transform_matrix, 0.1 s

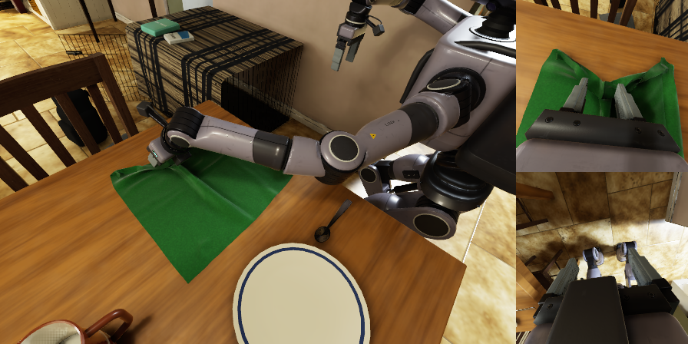R 403 18 889, 0 0 -100, 0 -100 0, 94. L 512 701 810, 62 4 -78, 4 -100 -1, 50. Camera 40 888 1278, 42 -51 -75, -73 -68 6
right matrix: 1.000 -0.001 0.001 0.403 -0.001 -1.000 0.000 0.018 0.001 0.000 -1.000 0.889; gripper: 0.094
left matrix: 0.781 0.042 0.623 0.512 0.024 -0.999 0.038 0.701 0.624 -0.015 -0.781 0.810; gripper: 0.050

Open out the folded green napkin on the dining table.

left matrix: 0.780 0.042 0.624 0.511 0.024 -0.999 0.038 0.701 0.625 -0.015 -0.781 0.819
